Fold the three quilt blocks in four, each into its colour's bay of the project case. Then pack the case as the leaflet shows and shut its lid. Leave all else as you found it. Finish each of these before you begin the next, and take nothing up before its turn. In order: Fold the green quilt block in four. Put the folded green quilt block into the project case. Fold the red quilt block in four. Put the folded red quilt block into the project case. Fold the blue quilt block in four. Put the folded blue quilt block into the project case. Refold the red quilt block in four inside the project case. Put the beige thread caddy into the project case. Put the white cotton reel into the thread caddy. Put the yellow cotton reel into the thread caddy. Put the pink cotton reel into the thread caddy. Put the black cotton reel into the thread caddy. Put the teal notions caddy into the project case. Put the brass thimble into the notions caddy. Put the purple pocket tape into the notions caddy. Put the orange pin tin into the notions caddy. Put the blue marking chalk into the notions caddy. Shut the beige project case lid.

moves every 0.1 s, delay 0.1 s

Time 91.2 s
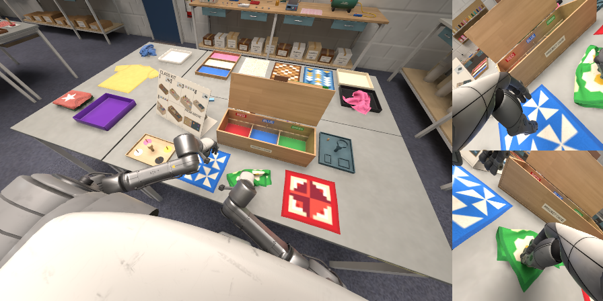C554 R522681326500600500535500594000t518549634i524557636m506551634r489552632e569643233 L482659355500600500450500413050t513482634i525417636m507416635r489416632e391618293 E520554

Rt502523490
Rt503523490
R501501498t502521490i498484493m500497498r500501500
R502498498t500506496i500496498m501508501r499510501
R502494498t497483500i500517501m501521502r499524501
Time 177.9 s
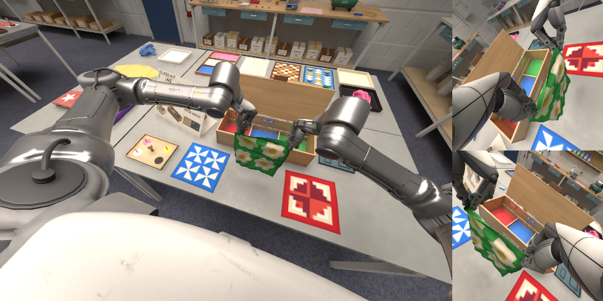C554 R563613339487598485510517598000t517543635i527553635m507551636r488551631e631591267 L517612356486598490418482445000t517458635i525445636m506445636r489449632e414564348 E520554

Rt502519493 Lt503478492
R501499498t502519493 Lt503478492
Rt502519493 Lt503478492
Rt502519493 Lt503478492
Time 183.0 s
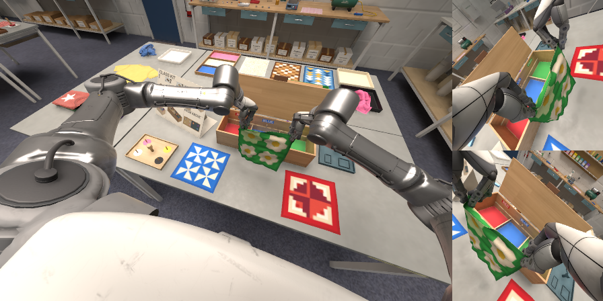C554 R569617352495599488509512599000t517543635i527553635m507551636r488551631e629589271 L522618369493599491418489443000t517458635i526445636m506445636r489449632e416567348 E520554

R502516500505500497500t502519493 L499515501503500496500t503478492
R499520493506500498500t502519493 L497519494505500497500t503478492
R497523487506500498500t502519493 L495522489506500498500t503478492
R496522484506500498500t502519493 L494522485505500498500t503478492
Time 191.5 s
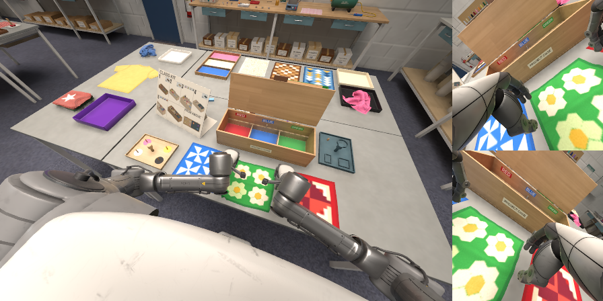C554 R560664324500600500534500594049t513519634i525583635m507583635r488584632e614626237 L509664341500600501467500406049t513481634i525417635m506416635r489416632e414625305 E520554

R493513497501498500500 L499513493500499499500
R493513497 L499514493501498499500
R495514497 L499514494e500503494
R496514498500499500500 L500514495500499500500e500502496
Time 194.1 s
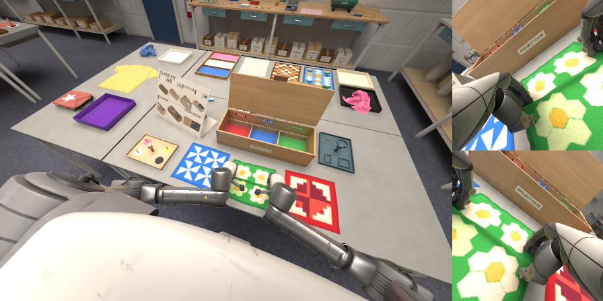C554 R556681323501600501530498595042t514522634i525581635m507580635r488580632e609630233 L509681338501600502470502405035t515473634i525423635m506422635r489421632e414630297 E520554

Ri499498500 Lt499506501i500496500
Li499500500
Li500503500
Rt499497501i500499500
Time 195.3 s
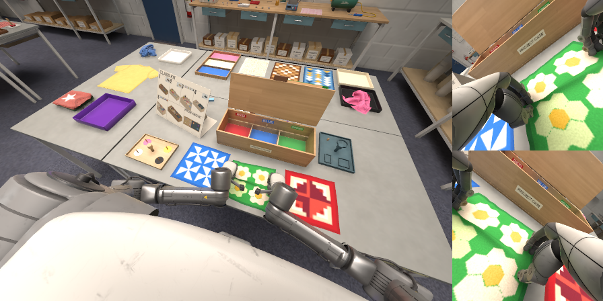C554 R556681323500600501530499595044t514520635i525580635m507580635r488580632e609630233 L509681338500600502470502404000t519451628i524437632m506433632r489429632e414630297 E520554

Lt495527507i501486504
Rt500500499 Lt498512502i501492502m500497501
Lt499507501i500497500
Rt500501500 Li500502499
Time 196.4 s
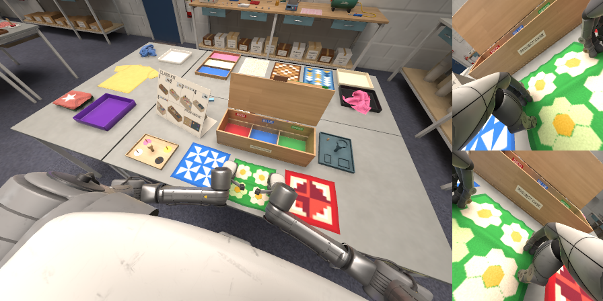C554 R556681323500600501530499595042t514522634i525580635m507580635r488580632e609630233 L509681338501600502470502404032t515474634i525425636m506425635r489425632e414630297 E520554

hold
hold
hold
Rt500503500
hold
hold
hold
hold
hold
hold
hold
Rt501503500
Lt499504501
hold
hold
hold
hold
hold
hold
hold
hold
Lt499504500
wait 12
Lt499504501
Rt500502499
hold
hold
Lt500501501i500503500m500502500r500502500
Lt501496500i500506500m500505500r500506500
Lt501495500i500506500m500505500
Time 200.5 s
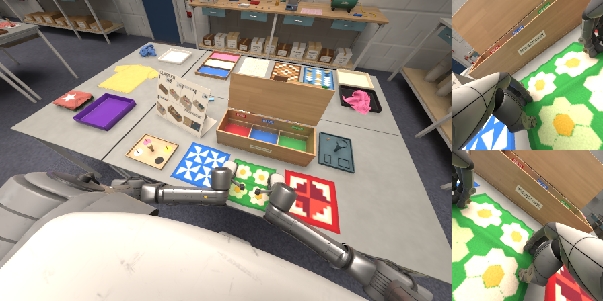C554 R556681323501600501530499595041t514523633i525579635m507580635r488580632e609630233 L509681338501600502470502404030t515473635i525427636m506426635r489426632e414630297 E520554

R500501500m499500500 Lt501494500i500506500m500505500r500506500
Rt500500501 Lt501494500i500506500m500505500r500506500
Lt501493500i500506500m500505500r500506500
L500502500t501492500i500506500m500505500r500506500
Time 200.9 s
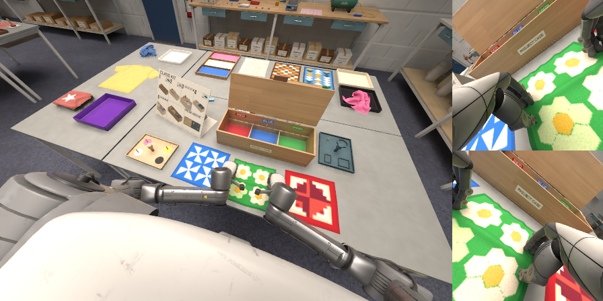C554 R556681324501600501530499595041t514523634i525579635m506580635r488580632e609630234 L509681338500600501470502405021t515471635i525435636m506433635r489434632e414630297 E520554

Rm501500500 Lt502491499i500506500m500505500r500506500
Rt500499500 Lt502489499i500507500m500505500r500506500
Lt502490499i500507500m500505500r500506499
Lt501492499i500508498m500505500r500506499
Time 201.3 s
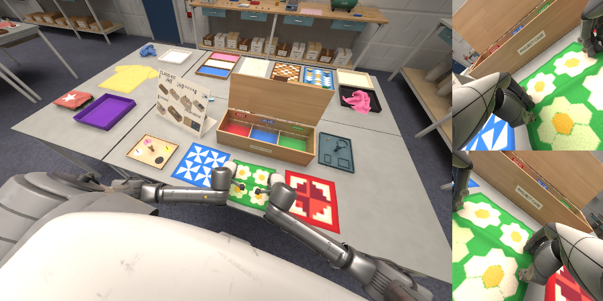C554 R556681324500600501530499595041t514523634i525579635m507580635r488580632e609630234 L509681338500600501470502405007t516464635i525442636m506439636r489442632e414630297 E520554

Lt502491499m500505500r500506500
Lt501492499m500505500
Rt500499501 Lt501491499m500505500
Lt502490499m500504500
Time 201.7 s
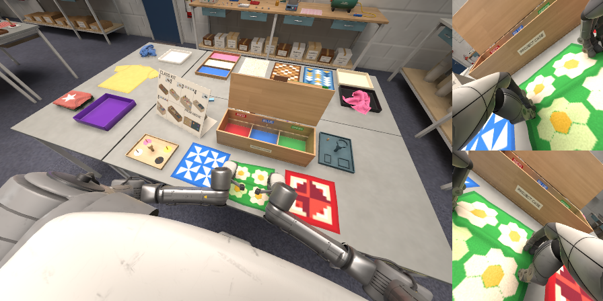C554 R556681324501600501530499595041t514523634i525579635m507580635r488580632e609630234 L509680338501600502470502405000t517461636i525451634m506446636r489449632e414630297 E520554

Lm500501499
Rt500498500 Lt502485495i499503499m500504498
Lt503477492i497507497m500506497
Lt503473489i497510495m499508496
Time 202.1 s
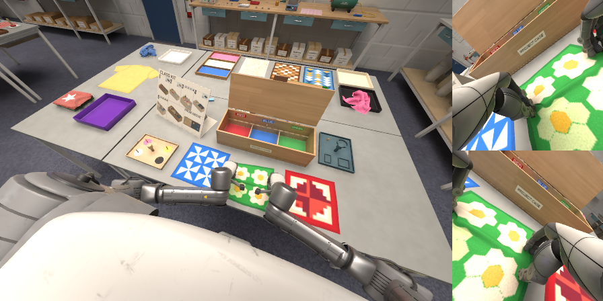C554 R556681324500600501530499595041t514523634i525579635m507580635r488580632e609630234 L509680338501600502470502405000t517458636i525450634m507447636r489449632e414630297 E520554

Lt503474490
Lt503475490i496510495
Rt500498500 Lt503477491i494508497
Lt503478491i495510496
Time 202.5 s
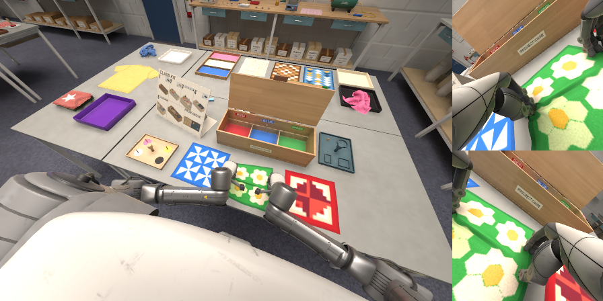C554 R556681324500600501530499595041t514522634i525579635m507580635r488580632e609630234 L509681338501600502470502405000t518455635i526448635m506447635r489449632e414630297 E520554

Lt503478491i496513495
Lt503478491
Lt503478491
Lt503478491
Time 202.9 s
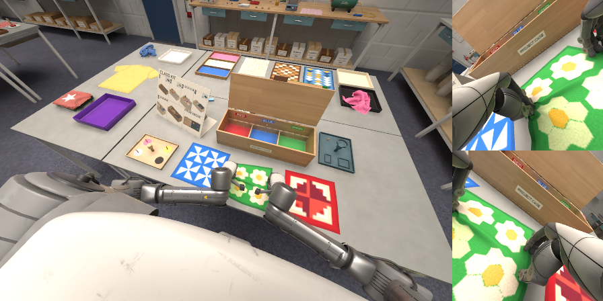C554 R556681323500600501530499595042t514522634i525579635m507580635r488580632e609630233 L509681338501600502470502405000t518455635i524447635m506448635r489449632e414630297 E520554

Lt503477491
Lt503477491
Lt503477491
Lt503477491
Lt503477491
Lt503477491
Lt503477491
Lt503478491
Rt499497501 Lt503478491
Lt503478491
Lt503478491
Lt503478491
Lt503478491
Lt503478491
Lt503478491
Lt503478491
Lt503478491
Lt503478491
Lt503478491
Lt503478491
Lt503478491
Lt503478491
Lt503478491
Rt500497500 Lt503478491
Lt503478491
Lt503478491
Lt503478491
Lt503478491
Lt503478491
Lt503478491
Lt503478491
Lt503478491
Lt503478491
Lt503478491
Lt503478491
Lt503478491
Lt503478491
Lt503478491
Lt503478491
Lt503478491
Lt503478491
Lt503478491
Lt503478491
Lt503478491
Lt503478491
Lt503478491
Lt503478491
R500501499 Lt503478491
Rt499496500 Lt503478491
Lt503478491
Lt503477491
Rt500498500 Lt503477491
Lt503478491
Lt503478491
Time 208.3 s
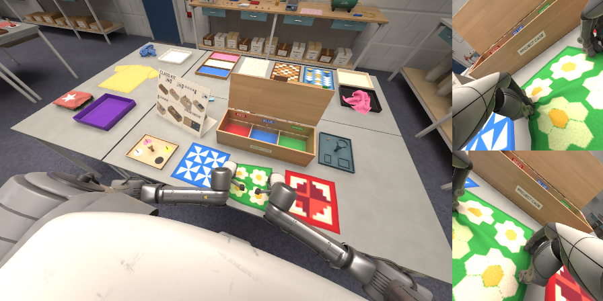C554 R556681324501600501530499595043t514521634i525579635m507580635r488580632e609630233 L509681338501600502470502405000t518454635i524446636m506448635r489449632e414630297 E520554

Rt500499500 Lt503477491
Lt503477491
Lt503478491
Rt500500501 Lt503478491
Lt503478491
Lt503478491
Lt503478491
R500501499 Lt503478491
Lt503478491
Lt503478491
Lt503478491
Lt503478491
Rt500501500 Lt503478491
Lt503478491
Lt503478491
Lt503478491
Lt503478491
R500499499 Lt503478491
R500498499 Lt503478491
R500496499e503498503 Lt503477491
R499495499 Lt503477491
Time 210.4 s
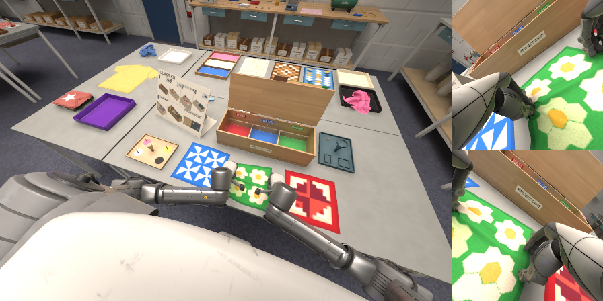C554 R556680323501600501530499595042t514522634i525579635m507580635r488580632e609630233 L509681338501600502470502405000t518455635i524446635m506448635r489449632e414630297 E520554

Lt503478491
Lt503478491
Lt503477491
Lt503477491
Lt503478491
Lt503478491
Lt503478491
Lt503478491
R499499500t499497500i500503500m500503500r500504500 Lt503478491
R497499501t499496500i500504500m500504500 Lt503478491
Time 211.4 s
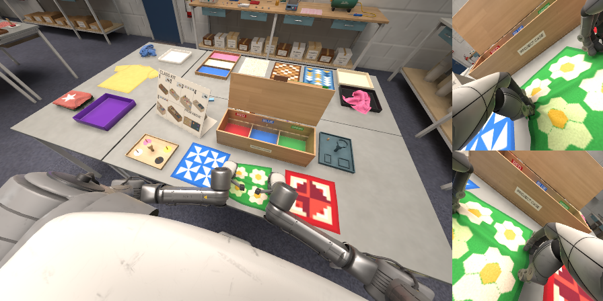C554 R556679323501600501530499595042t514522634i525580635m507580635r488580632e610629234 L509680338501600502470502405000t518455635i524446636m506448635r489449632e414630297 E520554

R496499501 Lt503478491
R497500501 Lt503478491
Lt503478491
R499501500 Lt503478491
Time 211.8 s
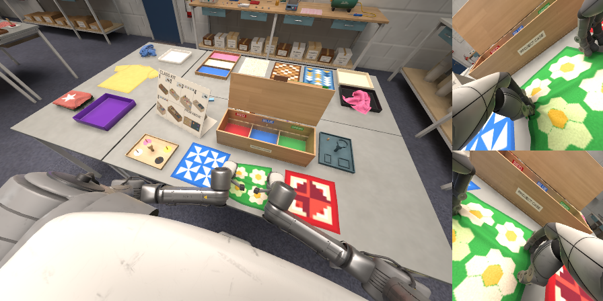C554 R555679324501600501530499595049t513518634i525583635m507584635r488584632e609629235 L509680338501600502470502405000t518454635i524446636m506448635r489449632e414630297 E520554

R499503499 Lt503477491
R499504499 Lt503478491
R500503499 Lt503478491
Lt503478491
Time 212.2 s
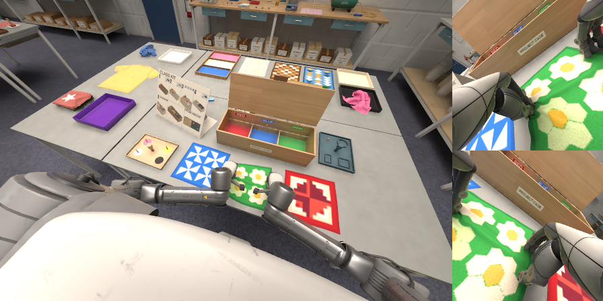C554 R555680324501600501530499595049t513518634i525583635m507584635r488584632e608630235 L509681338501600502470502405000t518454635i524446636m506448635r489449632e414630297 E520554

Lt503478491
Lt503478491
Rt500502500r500499500 Lt503478491
Rt501505500i500496500m500496500r500495500 Lt503478491
Rt501506500i500495500m500495500r500494500 Lt503478491
Ri500495500m500495500r500494500 Lt503478491
Rt501506500i500495500m500495500r500494500 Lt503478491
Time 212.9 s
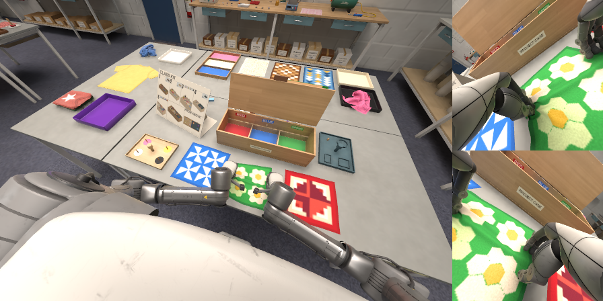C554 R555680324500600501530499595042t514521634i525579635m507580635r488578632e608630235 L509681338501600502470502405000t518454635i524446636m506448635r489449632e414630297 E520554

Ri500495500m500495500r500494500 Lt503478491
Rt501505500i500495500m500495500r500494500 Lt503478491
Rt501506500i500495500m500495500r500494500 Lt503478491
Rt501506500i500495500m500495500r500494500 Lt503478491
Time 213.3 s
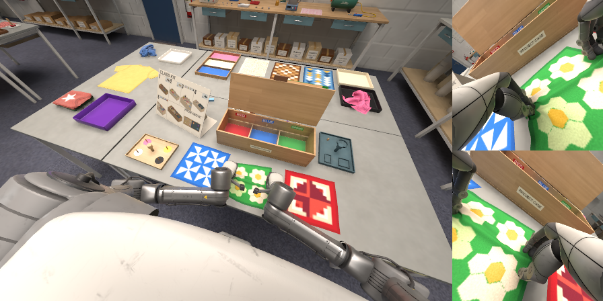C554 R555680324500600501530499595033t514525635i525573636m507574635r488571632e608630235 L509681338501600502470502405000t518454635i524446636m506448635r489449632e414630297 E520554

Rt501507500i500495500m500495500r500494499 Lt503478491
R500502500t501507500i500495500m500495500r500494499 Lt503478491
Rt501507500i500495500m500495500r500494500 Lt503478491
Rt501507499i500494500m500495500 Lt503478491
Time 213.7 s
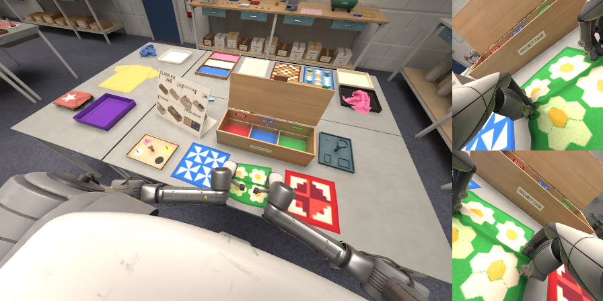C554 R555680324500600501530499595020t515531635i525567636m507567635r488563631e608630235 L509681338501600502470502405000t518454635i524446636m506448635r489449632e414630297 E520554

Rt501508499i500494500m500495500r500495500 Lt503478491
Rt501507500i500494500m500495500r500494500 Lt503478491
Rt501505500i500494500m500495500r500495500 Lt503478491
Rt501505500i500494500m500495500r500495500 Lt503478491
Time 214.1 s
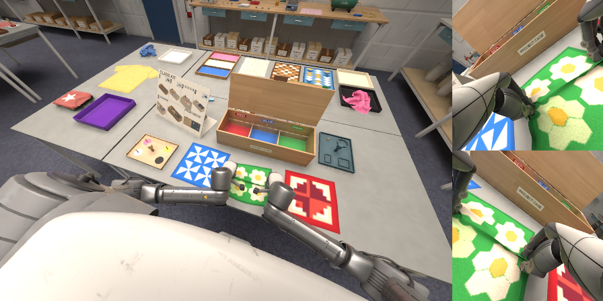C554 R555680324500600501530499595006t516538635i525559636m507561635r488556632e608630235 L509681338501600502470502405000t518454635i524446636m506448635r489449632e414630297 E520554

Rt501506500i500493499m500495500r500496500 Lt503478491
Rt501507499i500493498m500494499 Lt503478491
Rt501503499m500494500 Lt503478491
Rt501510497i498494498m499498499 Lt503478491
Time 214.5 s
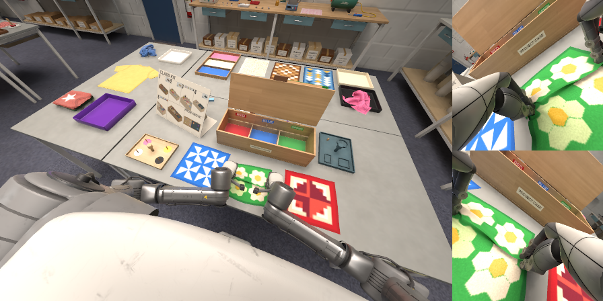C554 R555680324500600501530499595000t517539636i526555636m507555636r488552632e608630235 L509681338501600502470502405000t518454635i524446636m506448635r489449632e414630297 E520554

Rt502519494i497491497m499496498 Lt503478491
Rt503527489i496487494m499495496 Lt503478491
Rt503527489i496486494 Lt503478491
Rt503526490m500494497 Lt503478491
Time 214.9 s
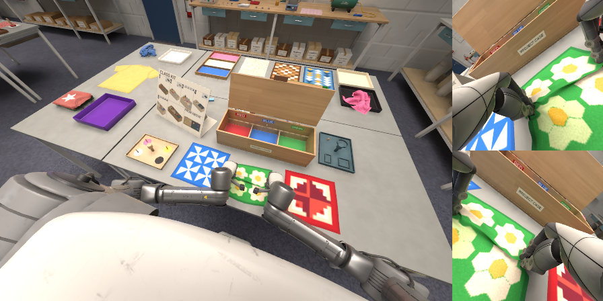C554 R555680324501600502530498595000t517543634i525554635m506554635r488552632e608630235 L509681338501600502470502405000t518454635i524446636m506448635r489449632e414630297 E520554

Rt503524490 Lt503478491
Rt503524490 Lt503478491
Rt503524490 Lt503478491
Rt503524490 Lt503478491
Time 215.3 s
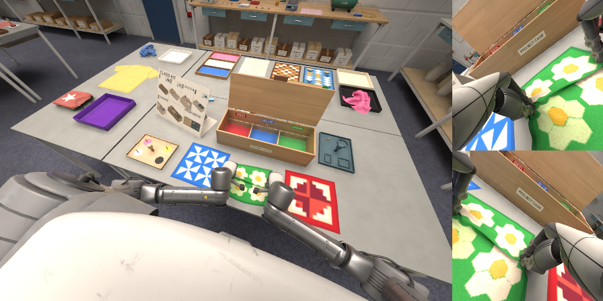C554 R555680324501600502530498595000t517543635i524554636m507554635r488552632e608630235 L509681338501600502470502405000t518454635i524446636m506448635r489449632e414630297 E520554

Rt503524490 Lt503478491
Rt503524490 Lt503478491
R501500498t503524490 L499499499t503478491
R501496498t503524490 L499495500499500500500t503478491
R500491498499500500500t503524490 L500489500t503478491
R500485498t503524490 L500484499t503478491
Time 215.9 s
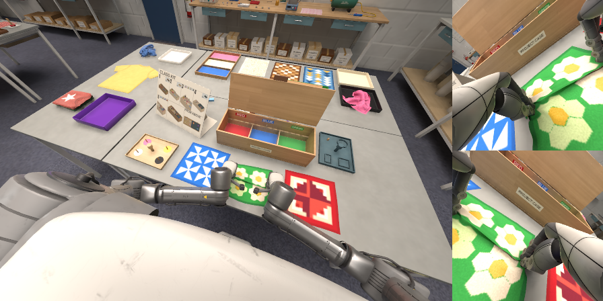C554 R555679324501600501530499595000t517543635i524554636m507554635r488552632e609630234 L509680338501600501470501404000t518454635i524446636m506448635r489449632e413630297 E520554

R500482499499500500500t503524490 L500482499499500501500t503478491e501496508
R499482499t503524490 L500482499t503477491e502496510
R499482499499500500500t503524490 L500482500499500501500t503478491e502496509
R499482499498500501500t503524490 L500482499498500501500t503478491
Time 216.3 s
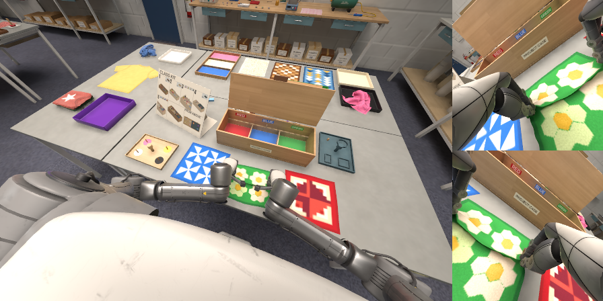C554 R555673324500600500530500595000t517544634i524554636m507554635r488551632e609629236 L509673338500600500470500404000t518455635i524446636m506448635r489449632e414629299 E520554

R499482498497500501500t503524490e504495510 L500482499497500501500t503478491
R499483497497500501500t503524490e504495510 L500482498497500501500t503478491
R499483497497500501500t503524490 L499483498497500501500t503477491
R499482498497500501500t503524490 L499483497497500501500t503477491
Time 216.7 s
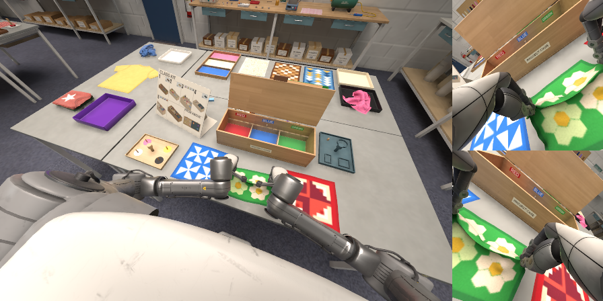C554 R554665323499600497530504595000t517544634i524554636m507554635r488551632e611627239 L509665337499600497470496405000t518455635i524446636m506448635r489449632e415628302 E520554

R499483497497500500500t503524490 L499483496t503478491
R499483496497500500500t503524490 L499482495498500501500t503478491
R498483495497500501500t503524490 L499482495497500501500t503478491
R498483495497500501500t503524490 L499482495497500501500t503478491
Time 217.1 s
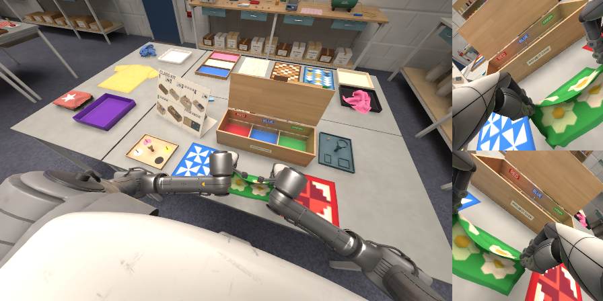C554 R554658322498600493530508595000t517544634i524554636m507554635r488551632e611626242 L508658336498600493471493405000t518454635i524446636m506448635r489449632e416627304 E520554

R498482495497500501500t503524490 L498483495497500501500t503478491e505497509
R498483494t503524490 L498484494497500501500t503478491e505496509
R499485494498500500500t503524490 L498485495498500501500t503478491
R499487496498500500500t503524490 L499487495498500501500t503478491
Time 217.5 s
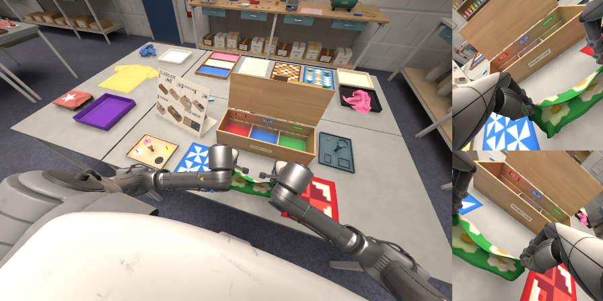C554 R553651319496599489530512595000t517544634i524554636m507554635r488551632e611626245 L507651334497599489471488405000t518454635i524446636m506448635r489449632e418626307 E520554

R499492497t503524490 L500492496t503478491
R500497498499499500500t503524490 Lt503478491
R500499499t503524490 L500499499t503478491
Rt503524490 Lt503478491
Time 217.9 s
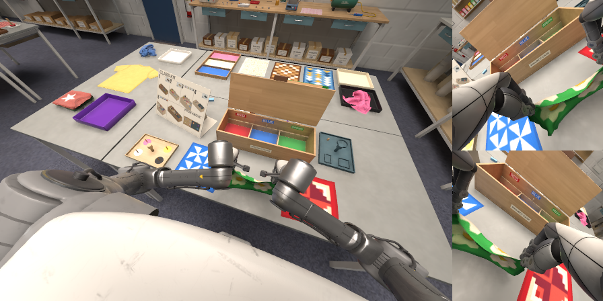C554 R553648318496599487529514595000t517544634i524554636m507554635r488551632e610625246 L507648333496599487471486405000t518454635i524446636m506448635r489449632e419626308 E520554

Rt503524490 Lt503478491
Rt503524490 Lt503478491
Rt503524490 Lt503478491
Rt503524490 Lt503478491
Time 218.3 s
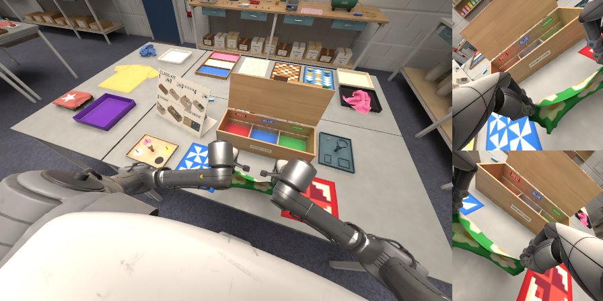C554 R553648318496599486529514595000t517544634i524554636m507554635r488551632e610625246 L507648333496599487471486405000t518454635i524446636m506448635r489449632e419626308 E520554

Rt503524490 Lt503478491
Rt503524490 Lt503478491
Rt503524490 Lt503478491
Rt503524490 Lt503478491
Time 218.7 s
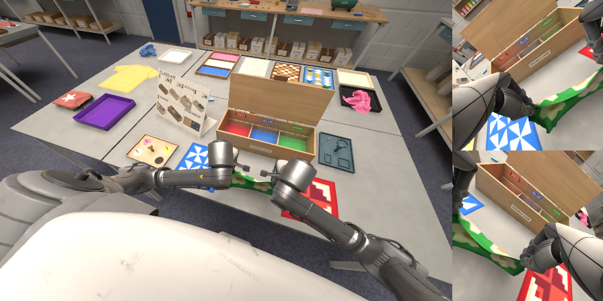C554 R553648318496599486529514595000t517544634i524554636m507554635r488551632e610625246 L507648333496599487471486405000t518454635i524446636m506448635r489449632e419626308 E520554

Rt503524490 Lt503478491
Rt503524490 Lt503478491
Rt503524490 Lt503478491
Rt503524490 Lt503478491
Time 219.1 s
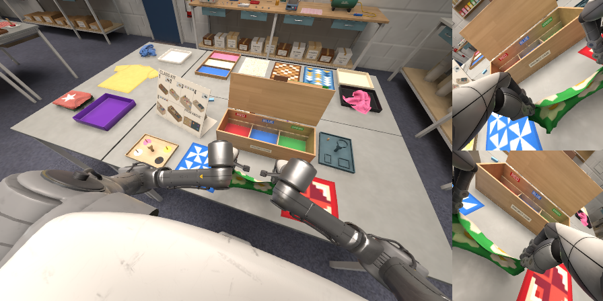C554 R553648318496599486529514595000t517544634i524554636m507555635r488551632e610625246 L507648333496599487471486405000t518454635i524446636m506448636r489449632e419626308 E520554

Rt503524490 Lt503478491
Rt503524490 Lt503478491
Rt503524490 Lt503478491
Rt503524490 Lt503478491
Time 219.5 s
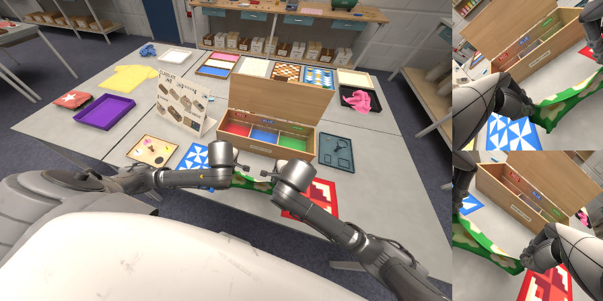C554 R553648318496599486529514595000t517544634i524554636m507555635r488551632e610625246 L507648333496599487471486405000t518454635i524446636m506448636r489449632e419626308 E520554

Rt503524490 Lt503478491
Rt503524490 Lt503478491
Rt503524490 Lt503478491
Rt503524490 Lt503478491
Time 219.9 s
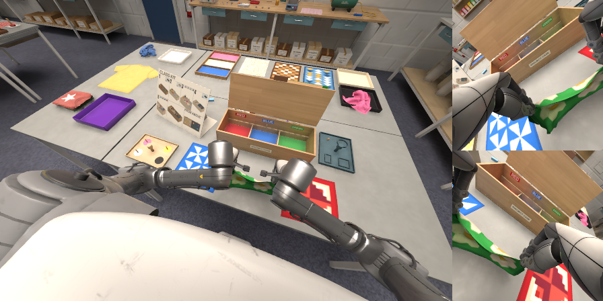C554 R553648318496599486529514595000t517544634i524554636m507555635r488551632e610625246 L507648333496599487471486405000t518454635i524446636m506448636r489449632e419626308 E520554

Rt503524490 Lt503478491
Rt503524490 Lt503478491
Rt503524490 Lt503478491
Rt503524490 Lt503478491
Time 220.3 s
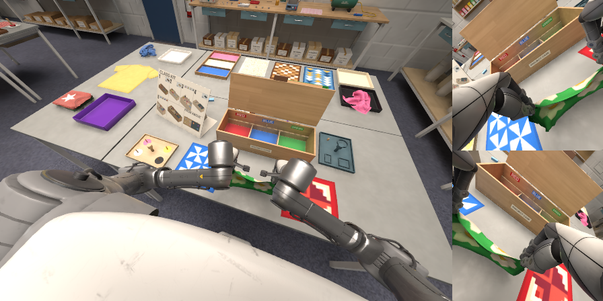C554 R553648318496599486529514595000t517544634i524554636m507555635r488551632e610625246 L507648333496599487471486405000t518454635i524446636m506448636r489449632e419626308 E520554

Rt503524490 Lt503478491
Rt503524490 Lt503478491
Rt503524490 Lt503478491
Rt503524490 Lt503478491
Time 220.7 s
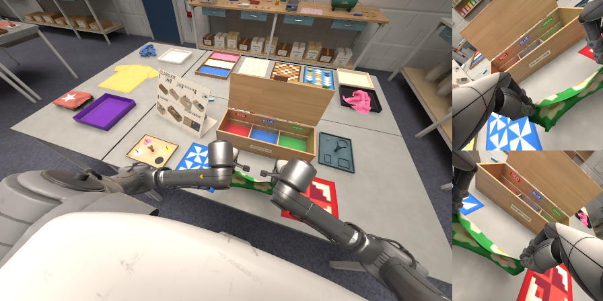C554 R553648318496599486529514595000t517544634i524554636m507555635r488551632e610625246 L507648333496599487471486405000t518454635i524446636m506448636r489449632e419626308 E520554

Rt503524490 Lt503478491
Rt503524490 Lt503478491
Rt503524490 Lt503478491
Rt503524490 Lt503478491
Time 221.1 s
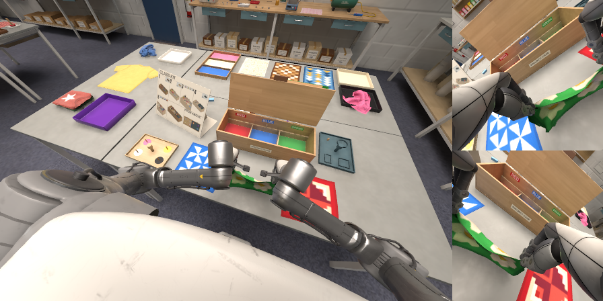C554 R553648318496599486529514595000t517544634i524554636m507555635r488551632e610625246 L507648333496599487471486405000t518454635i524446636m506448636r489449632e419626308 E520554

Rt503524490 Lt503478491
Rt503524490 Lt503478491
Rt503524490 Lt503478491
Rt503524490 Lt503478491
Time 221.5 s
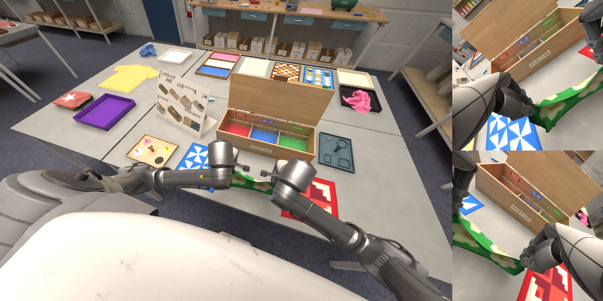C554 R553648318496599486529514595000t517544634i524554636m507555635r488551632e610625246 L507648333496599487471486405000t518454635i524446636m506448636r489449632e419626308 E520554

Rt503524490 Lt503478491
Rt503524490 Lt502478491
Rt503524490 Lt503478491
Rt503524490 Lt503478491
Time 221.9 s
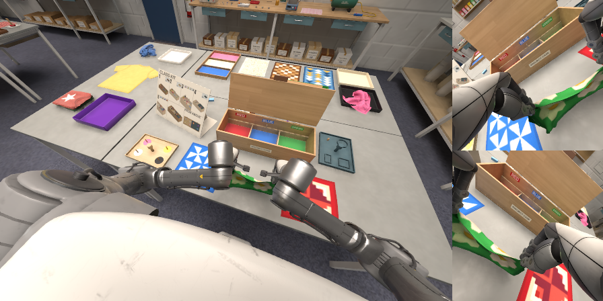C554 R553648318496599486529514595000t517544634i524554636m507555635r488551632e610625246 L507648333496599487471486405000t518454635i524446636m506448636r489449632e419626308 E520554

Rt503524490 Lt503478491
Rt503524490 Lt503478491
Rt503524490 Lt503478491
Rt503524490 Lt502478491
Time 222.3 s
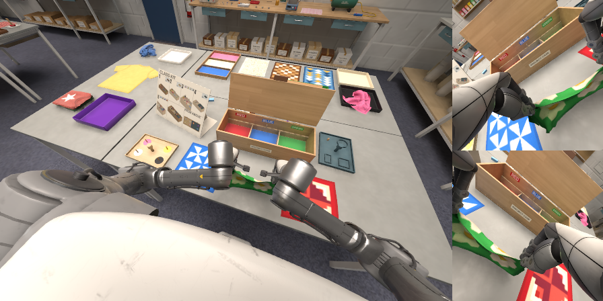C554 R553648318496599486529514595000t517544634i524554636m507555635r488551632e610625246 L507648333496599487471486405000t518454635i524446636m506448636r489449632e419626308 E520554

Rt503524490 Lt502478491
Rt503524490 Lt502478491
Rt503524490 Lt502478491
Rt503524490 Lt502478491
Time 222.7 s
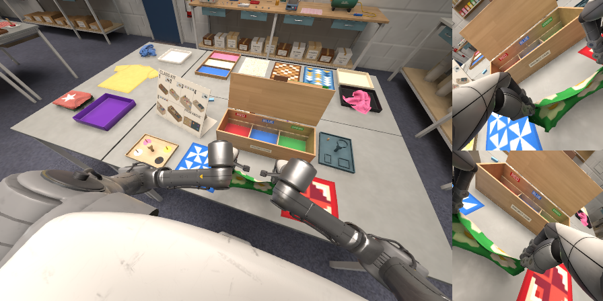C554 R553648318496599486529514595000t517544634i524554636m507555635r488551632e610625246 L507648333496599487471486405000t518454635i524446636m506448636r489449632e419626308 E520554

Rt503524490 Lt503478491
Rt503524490 Lt503478491
Rt503524490 Lt502478491
Rt503524490 Lt502478491
